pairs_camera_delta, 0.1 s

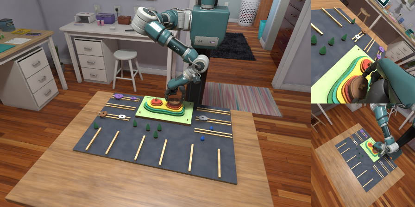R 95 -20 987, 0 80 60, -99 -7 10, 36, tips 15 12 124, 15 83 126, 6 44 67, -10 41 60, -22 41 55. Camera 667, 0 -80 -60

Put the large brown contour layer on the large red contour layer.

position x=+0 y=+4 z=+4 grip=-15 thumb thumb_x=+0 thumb_y=+5 thumb_z=+0 index index_x=+1 index_y=-5 index_z=+0 middle middle_x=+0 middle_y=+0 middle_z=+0 ring ring_x=+0 ring_y=+0 ring_z=+0 little little_x=+0 little_y=+0 little_z=+0
